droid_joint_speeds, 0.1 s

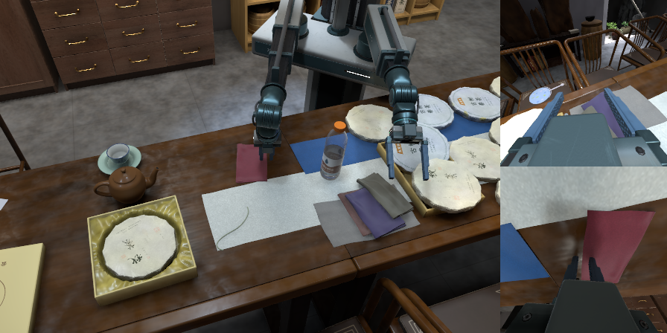R joints -18 138 138 -3 -107 -9, 633 8 23, -26 -13 -96, 45 -89 0, 20. L joints 24 3 19 0 -26 0, 631 432 147, 82 37 -44, 41 -91 0, 80. Torso joints 522. Camera 1500 399 982, -61 -32 -73, -46 89 0

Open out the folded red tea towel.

[0.00, 0.000, 0.000, 0.00, 0.00, 0.00, 0.75, 0.01, -0.005, -0.005, 0.01, -0.01, -0.01, 0.00, -0.015]
